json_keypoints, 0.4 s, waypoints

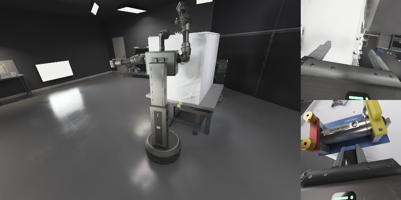R 554 -145 983, 77 21 -60, 26 -97 0, 28. L 396 530 388, 77 -44 -45, 50 87 0, 110. Base. Camera -1432 -469 746, 83 37 -41, 38 -92 -6
{"right": {"points": [461.6, -169.7, 1055.7, 548.1, -121.9, 983.5, 560.4, -168.1, 983.5]}, "left": {"points": [303.8, 582.9, 442.3, 428.8, 585.8, 387.7, 364.1, 473.3, 387.9]}, "base": [0.0, 0.0, 0.000]}

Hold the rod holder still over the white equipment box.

{"right": {"points": [458.4, -170.1, 1058.9, 549.7, -135.0, 988.7, 554.9, -154.5, 988.7]}, "left": {"points": [302.3, 583.0, 442.7, 427.4, 585.9, 388.2, 362.7, 473.4, 388.3]}, "base": [0.1, 0.0, 0.000]}
